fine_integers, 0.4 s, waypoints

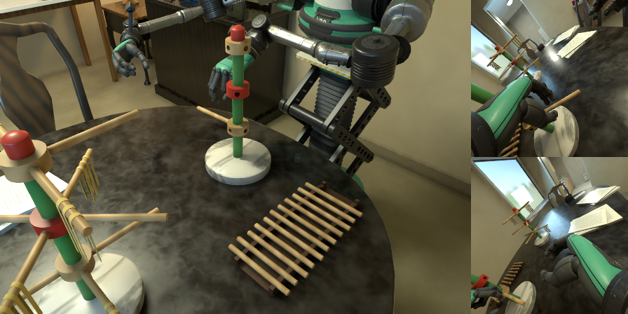R 638 -249 220, -11 96 -27, 99 11 1, 30, tips 15 24 124, 24 69 126, 6 69 125, -10 40 67, -21 39 59. L 502 -28 166, 27 3 -96, -96 -6 -27, 19, tips 15 -30 124, 24 -65 125, 6 -64 125, -10 -40 66, -22 -39 59. Base. Camera 1019 674 627, -50 -61 -61, -78 63 0
63778,-24927,22018,-13084,-14756,-10029,3034,1466,2388,12444,2375,6943,12557,625,6903,12548,-974,4020,6653,-2091,3867,5943,50197,-2837,16647,-21293,20012,-2617,1902,1511,-3028,12421,2396,-6459,12514,602,-6401,12518,-966,-4024,6582,-2157,-3913,5938,0,0,0

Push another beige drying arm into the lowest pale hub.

63782,-24918,22002,-13086,-14756,-10027,2989,1459,2399,12444,2368,6887,12578,624,6920,12554,-981,4023,6658,-2129,3925,5924,44977,2276,13863,-21444,19961,-2595,1461,1526,-3136,12466,2387,-6219,12503,625,-6243,12545,-1066,-4025,6581,-2057,-3913,5938,-14,10,1
